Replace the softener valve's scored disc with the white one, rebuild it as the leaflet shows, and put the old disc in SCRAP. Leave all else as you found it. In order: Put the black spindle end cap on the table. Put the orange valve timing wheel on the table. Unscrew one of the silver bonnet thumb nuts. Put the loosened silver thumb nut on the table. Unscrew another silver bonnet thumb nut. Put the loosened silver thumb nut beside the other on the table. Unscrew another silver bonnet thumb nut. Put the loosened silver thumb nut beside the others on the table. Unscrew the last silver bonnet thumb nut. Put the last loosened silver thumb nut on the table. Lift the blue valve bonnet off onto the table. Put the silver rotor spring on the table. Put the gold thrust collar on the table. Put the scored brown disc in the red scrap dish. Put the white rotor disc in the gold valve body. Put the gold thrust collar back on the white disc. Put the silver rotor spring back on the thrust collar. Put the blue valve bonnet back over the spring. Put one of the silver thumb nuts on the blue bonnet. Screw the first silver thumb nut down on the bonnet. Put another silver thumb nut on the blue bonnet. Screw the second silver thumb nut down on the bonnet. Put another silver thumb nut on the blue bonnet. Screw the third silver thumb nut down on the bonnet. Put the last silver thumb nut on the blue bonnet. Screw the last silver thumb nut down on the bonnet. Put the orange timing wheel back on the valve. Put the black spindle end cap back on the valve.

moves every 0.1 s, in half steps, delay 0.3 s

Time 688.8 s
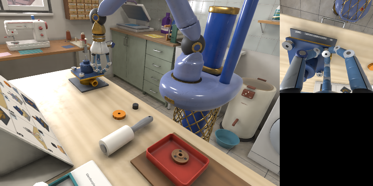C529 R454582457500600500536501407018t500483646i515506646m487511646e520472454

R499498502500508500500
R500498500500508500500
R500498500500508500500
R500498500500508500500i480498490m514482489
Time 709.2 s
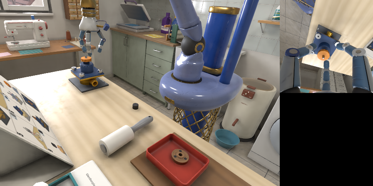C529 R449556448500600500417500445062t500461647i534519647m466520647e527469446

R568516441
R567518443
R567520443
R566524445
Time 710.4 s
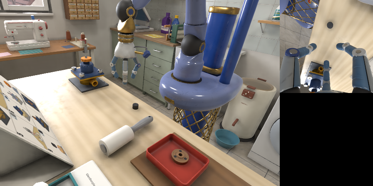C529 R491574412500600501417500445062t500461647i534519647m466520647e548461443

R526548478
R512544489
R504536498
R502526501
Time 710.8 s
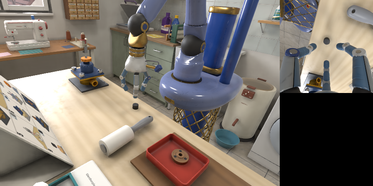C529 R500584404500600501417500445062t500461647i534519647m466520647e546463438

R500516500
hold
hold
hold
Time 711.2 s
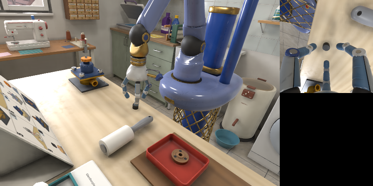C529 R501590404500600500417500445062t500461647i534519647m466520647e543465434

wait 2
R499502502t500506500i495497500m505497500
R499506502t500512500i490495500m510494500
R500512500t500503499i496498499m504497499
R500518500t500508498i489494497m511493497
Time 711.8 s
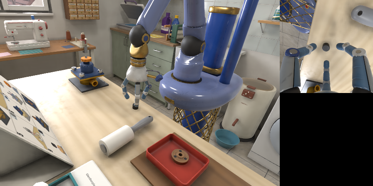C529 R501590404500600500417500445060t500463647i533519647m467520647e543465434

R501520503t500503500i497498500m503498500
R499518502m503498501
R500518500t500502500i497499500m503498500
R500518500t500510497i488493496m513493495
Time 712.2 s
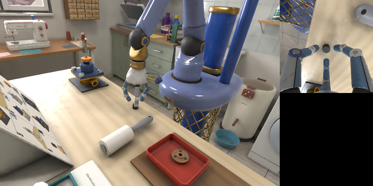C529 R501594404500600500417500445038t500472646i523513645m477513645e541466432

R500514500t500500501i500500501m500501500
R502508501t500497501m497502501
R500504500m493504502
Rt500498500m497502501
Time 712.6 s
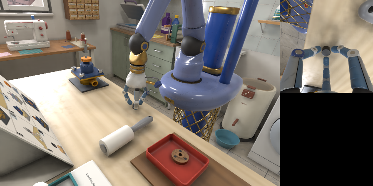C529 R501598404500600500417500445029t500477646i519511645m482511645e538468430

R500500500i501500500
hold
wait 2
Rt500505500i495497500m504497500
hold
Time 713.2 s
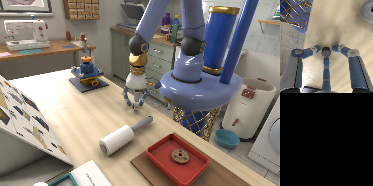C529 R501598404500600500417500445038t500473647i523513647m477514646e538468430

Rt500505500i495497500m504497500
Rt500505500i495497500m504498500
Rt500505500i495497500m504498500
Rt500505500i495497500m504498500
Rt500501500i498499499m501499500
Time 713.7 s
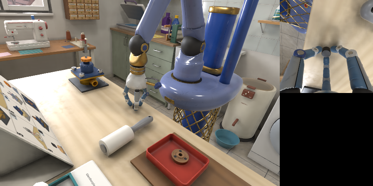C529 R501598404500600500417500445026t500479647i518510647m481511647e538468430

Rt500508496i488494493m511494494
Rt500516491i479488486m520488487
Rt500521488i474485481m526485482
Ri475486483
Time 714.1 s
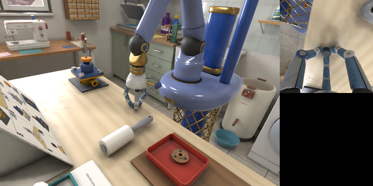C529 R501598404500600500417500445022t500481647i516509647m483510647e538468430

Rt500516491i478487486m523488486
Rt500512494i482490490m518491490
hold
Rt500513494
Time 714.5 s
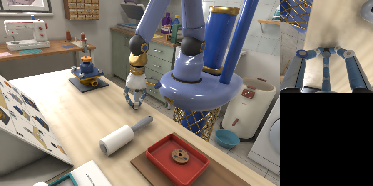C529 R501598404500600500417500445019t500483645i515508646m484509646e538468430

R500498500
R500494500
R500486500
R500478500
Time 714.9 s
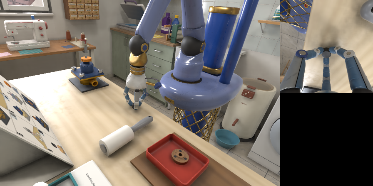C529 R501598404500600500417500445019t500483646i515508646m484509646e538468430

R502468501
R500458500
R499450502
R495440504t500514493i480490488m519490489
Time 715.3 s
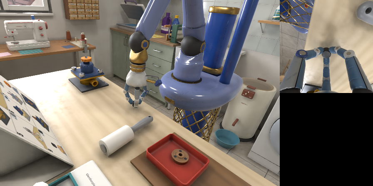C529 R501593404500600500417500445019t500483646i515508646m484509646e541466433

R488436511t500516492i478489487m522488487
R476436523t500518490i475487484m524487484
R461444532t500519490i474486483m525486484
R451454540
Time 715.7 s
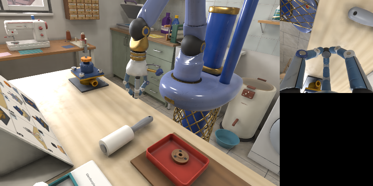C529 R500581405500600500417500445019t500483646i515508646m484509646e548462440

R444462543
R445464546
R444464547
R444464547
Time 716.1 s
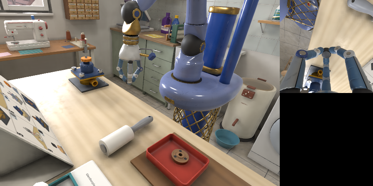C529 R490570413500600499417500445018t500483645i514508646m484509646e549461445

R444464547
R444464547i475487483m526487483
R444468547t500517492i477488486m524489486
R444472547t500518490i475487483m526487483
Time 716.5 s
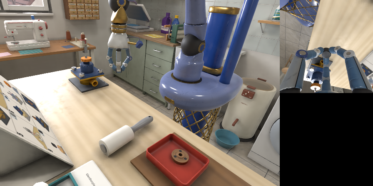C529 R478563423501600500417500445018t500483645i514508646m484509646e546461446

R441476548t500516492i477488486m523489486
R440480550t500513494i480490489m520490489
R439486551t500512494i482491490m519491490
R439492551t500514493i479490488m521490488
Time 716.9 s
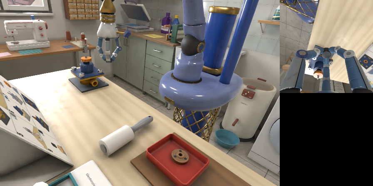C529 R466556434501600500417500445018t500483645i515508646m484509646e540463446

R439496551t500517491i476488485m524488486
R439498551t500519490i474487483m526487484
R442500551m526487483
R446502548t500516491i476488485m524488485
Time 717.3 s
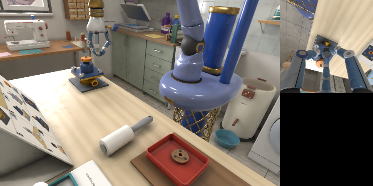C529 R453554445501600500417501445019t500483646i515508646m484509646e530467446

R453502541t500518490i474487482m526487483
R459502535t500515492i477488485m523488486
R467504526t500517491i475487484m525487484
R478510517t500512494i481491489m519491489
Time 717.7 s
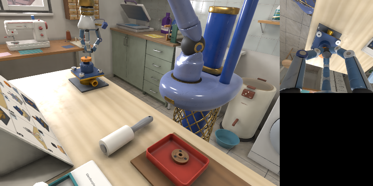C529 R441554455501600500417501445018t500484645i515508646m484510646e520473448

R489514510
R495512504
R500506500
hold
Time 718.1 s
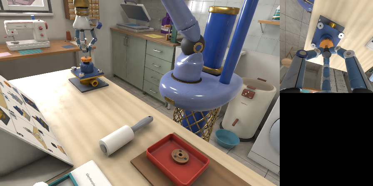C529 R436557460501600500417501445019t500484645i515508646m484510646e515476449

R500500500
hold
R500500500
hold
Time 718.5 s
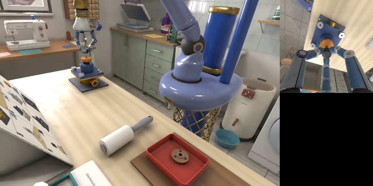C529 R436557460500600500417500445019t500484645i515508646m484510646e515476449

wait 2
R501500498
R504502498
R504504498
R503506499
Ri480492489
R500504500
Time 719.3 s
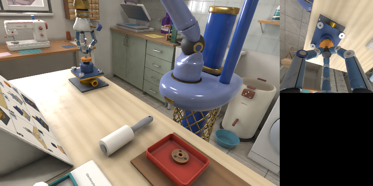C529 R437558459500600500417500445019t500484645i515508646m484510646e515476449

R500504500
R500504500
R498504499
R498504499
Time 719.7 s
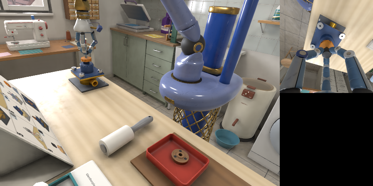C529 R437559459500600500417500445019t500484645i515509646m484510646e515476449

R500504500
hold
R500502500
R500504500
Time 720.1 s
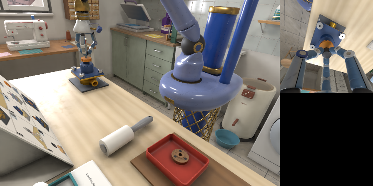C529 R436560459500600500417500445019t500484645i515509646m483510646e515476449

R501504498
R502504501t500511495m521491489
R502504501
R500504500
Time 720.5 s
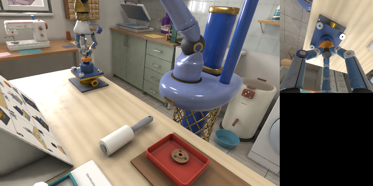C529 R437561459500600500417500445019t500484645i515509646m483510646e515476449

R500504500t500512494i479491488m522491488
R500504500t500511495i480491489m520492489
R500504500
R500504500
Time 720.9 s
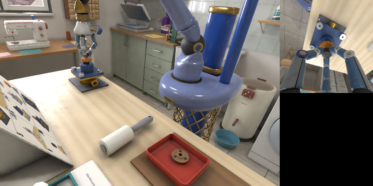C529 R436561459500600500417500445019t500484645i515509646m484510646e514477449

hold
R502502501
R502502501
R500502500
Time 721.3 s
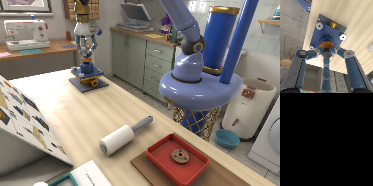C529 R436562459500600500417500445019t500484646i515509646m484510646e514477449

R501504498
hold
R500504500
Rt499513493i478490487m523490487
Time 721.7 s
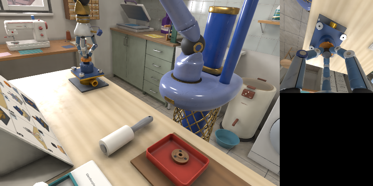C529 R437563459500600500417500445019t500484646i515509646m484510646e514477449

R500500500t499516491i474488483m526488483
Rt499517491i473487483m527487483
Ri473487482
hold
hold
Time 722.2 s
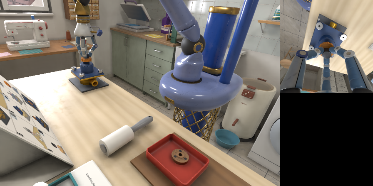C529 R437563459500600500417500445018t500484645i515509646m484510645e514477449

hold
Rt499514493i476489485m525489485
Ri475489485
hold
R500502500i475489484
R500504500
Rt499516492i473488483m527488484
R500504500t499518490i471487480m529486480
Rt499521488i468485477m532484477
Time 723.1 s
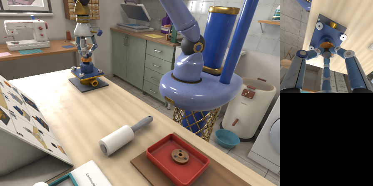C529 R437563459500600500417500445018t500484645i515509646m484510646e514477449

R500506500t499522487i467484475m533483475
Rt499522487
R500506500
R500508500
Rm533484476
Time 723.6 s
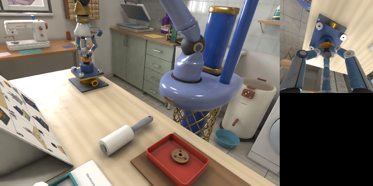C529 R437563459500600500417500445018t500485645i514509646m484510645e514477449

R501508498
R501508498
hold
hold
